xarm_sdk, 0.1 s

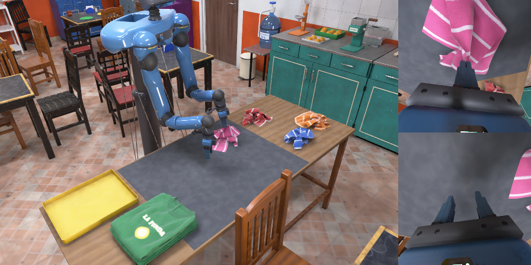R 467 -303 887, 1 0 -100, -12 99 0, 48. L 471 -14 915, 16 8 -98, -49 87 -1, 2. Base. Camera 971 -1606 1981, -33 76 -56, 93 37 -3
right.set_servo_cartesian([466.9, -302.7, 887.0, -179.8, 0.3, -173.1])
right.set_gripper_position(438)
left.set_servo_cartesian([470.5, -13.8, 915.3, -179.6, 10.5, -150.8])
left.set_gripper_position(16)
base.move(0.0, 0.0, 0.0)

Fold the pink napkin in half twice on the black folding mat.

right.set_servo_cartesian([467.1, -302.7, 887.0, -179.7, 0.3, -173.1])
right.set_gripper_position(436)
left.set_servo_cartesian([460.5, 17.7, 924.0, -177.3, 11.6, -141.9])
left.set_gripper_position(0)
